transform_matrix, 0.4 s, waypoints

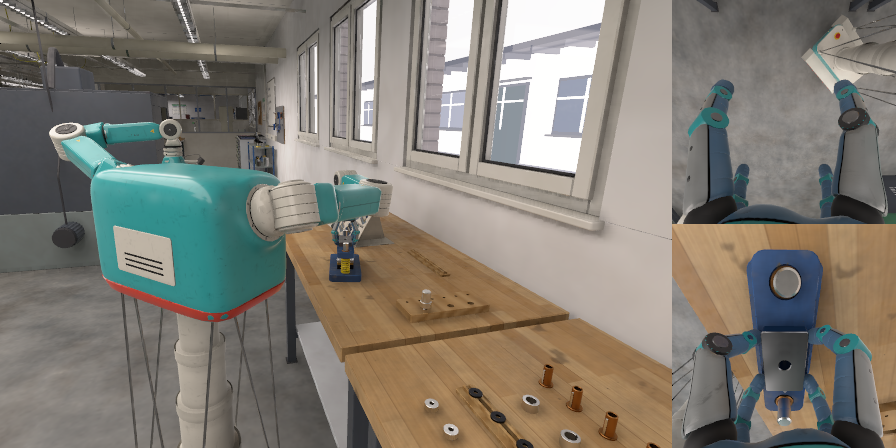R 562 -125 116, 0 -1 -100, -27 -96 1, 65, tips 0 -39 122, 40 0 123, 0 39 123, -39 0 123. L 291 402 277, 0 0 -100, 0 -100 0, 126, tips 0 73 123, 73 0 123, 0 -73 123, -73 0 123. Base. Camera -608 -738 529, 84 47 -26, 49 -87 1
right matrix: 0.962 -0.273 -0.002 0.562 -0.273 -0.962 -0.008 -0.125 0.001 0.008 -1.000 0.116; gripper: 0.065; thumb: 0.000 -0.039 0.122; index: 0.040 0.000 0.123; middle: 0.000 0.039 0.123; ring: -0.039 0.000 0.123
left matrix: 1.000 0.000 0.000 0.291 0.000 -1.000 0.002 0.402 0.000 -0.002 -1.000 0.277; gripper: 0.126; thumb: 0.000 0.073 0.123; index: 0.073 0.000 0.123; middle: 0.000 -0.073 0.123; ring: -0.073 0.000 0.123
base: 0.000 0.000 0.000

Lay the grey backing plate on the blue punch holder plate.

right matrix: 0.962 -0.273 -0.001 0.562 -0.273 -0.962 -0.008 -0.125 0.001 0.008 -1.000 0.115; gripper: 0.077; thumb: 0.000 -0.045 0.122; index: 0.045 0.000 0.123; middle: 0.000 0.045 0.123; ring: -0.045 0.000 0.123
base: 0.000 0.000 0.001
